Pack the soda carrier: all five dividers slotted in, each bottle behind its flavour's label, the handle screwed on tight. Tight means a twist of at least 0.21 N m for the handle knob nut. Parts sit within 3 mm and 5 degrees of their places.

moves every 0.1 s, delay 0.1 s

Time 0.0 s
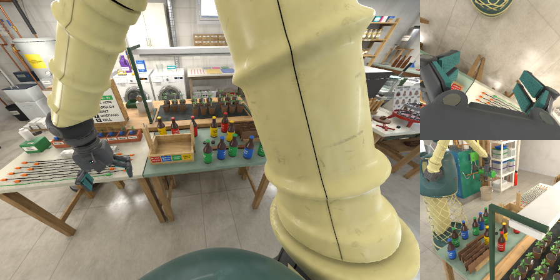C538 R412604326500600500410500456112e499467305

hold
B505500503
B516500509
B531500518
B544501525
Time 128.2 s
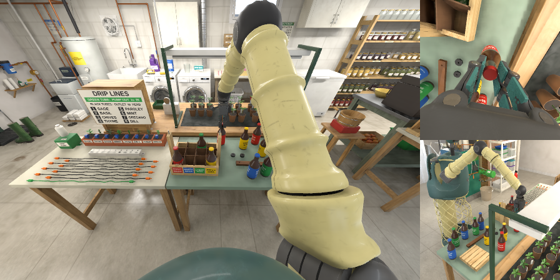C539 R519626458500600499503501600027e527500360

R472455492
R463462490
R457470487e480486482
R454476486e479489484
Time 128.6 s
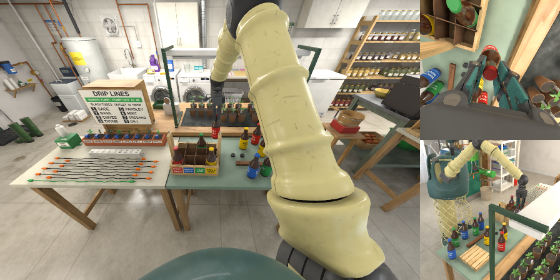C539 R505610454500600500503500600027e520492351

R453481485
R452484485
R451488484
R451490482
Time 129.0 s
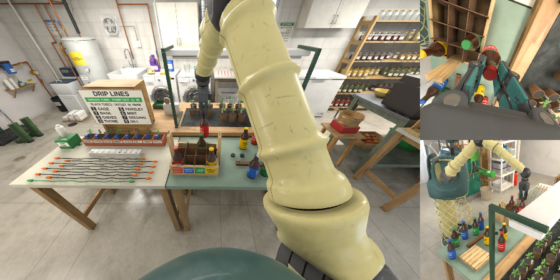C538 R484604448500600500503500600027e509489345

R454493476
R458496469
R464497463
R468498460e485487475
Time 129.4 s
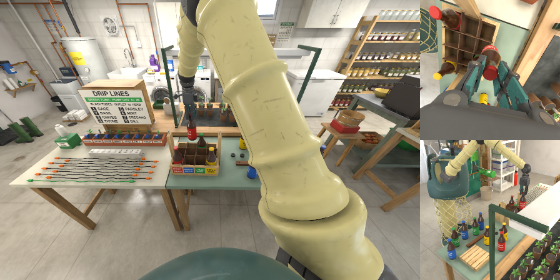C539 R466603436500600500503500600027e498486335

R471499458
R473500458
R477501464
R483502472
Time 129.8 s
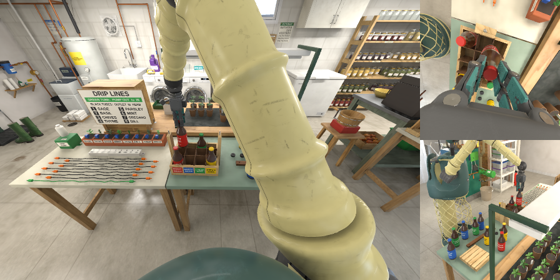C538 R454604419500600500503500600027e492481324

R490505485
R498507495
R500506500
R500503500
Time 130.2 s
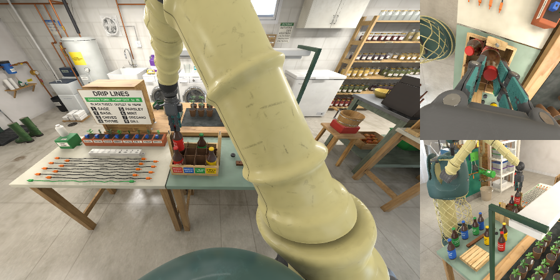C539 R452607414500600500503500600027e489481322

hold
R500498499
hold
hold
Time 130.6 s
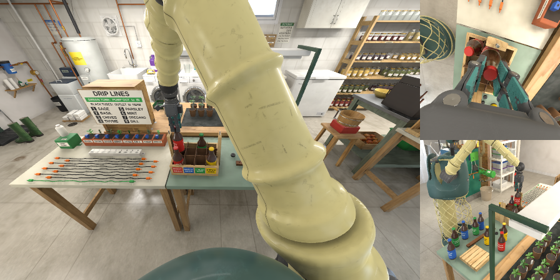C538 R451607414500600500503500600027e489481323

hold
R500501500
R500505501
R500509501
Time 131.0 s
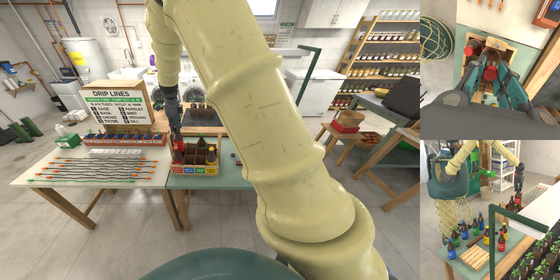C538 R451609415500600500503500600027e489482324

R500511500
R500517498
R500523498
R500531499
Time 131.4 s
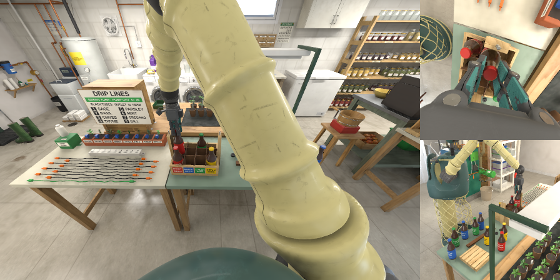C538 R451617415500600500503500600027e487485327

R501534499
R501530498
R500520499e498510511
R499508499e501505507
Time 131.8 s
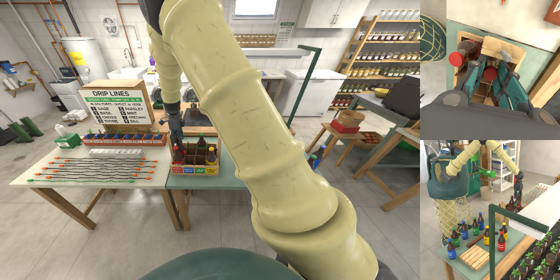C539 R452630414500600500503500600027e485491332

hold
hold
hold
R501500500
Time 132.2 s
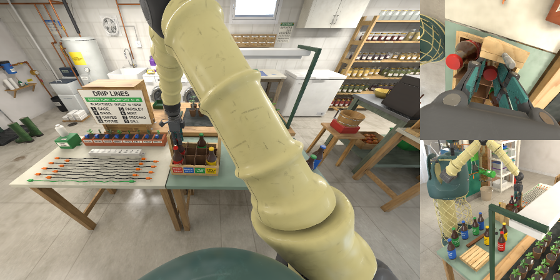C538 R451631414500600500503500600027e485492333

R501501501
R500502500
R499502500500500500515
R500501499500500500514
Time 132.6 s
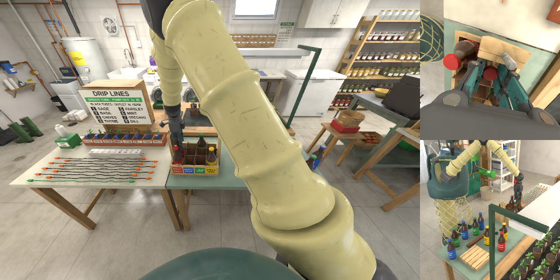C538 R451632415500600500503500600031e485492333

hold
hold
hold
hold
R500488499
